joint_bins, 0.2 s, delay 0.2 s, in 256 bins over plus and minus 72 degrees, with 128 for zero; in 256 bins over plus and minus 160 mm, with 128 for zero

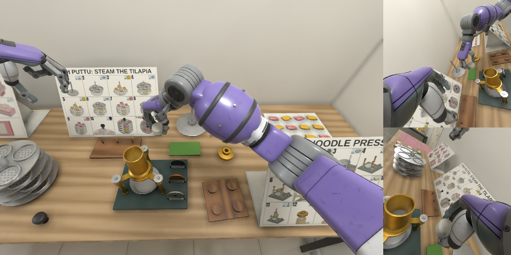R joints 62 9 -56 90 44 -74 8, 472 108 209, 0 0 -100, 59 81 0, 36, tips 15 20 124, 24 70 126, 7 71 125, -10 43 55. L joints 104 78 -83 92 113 -70 -37, 449 355 364, 0 0 -100, -64 77 0, 52, tips 15 -13 125, 24 -80 125, 6 -80 125, -10 -40 66. Torso joints 526. Base. Head 0 48. Camera 99 0 620, 67 0 -74, 0 -100 0

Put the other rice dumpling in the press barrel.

128 125 126 132 131 126 126 56 128 128 128 128 128 128 128 128 128 128 128 128 128 128 128 128 128 128 128 138 128 128 128 128 128 128 128 128 128 128 128 128 128 128 128 128 128 128
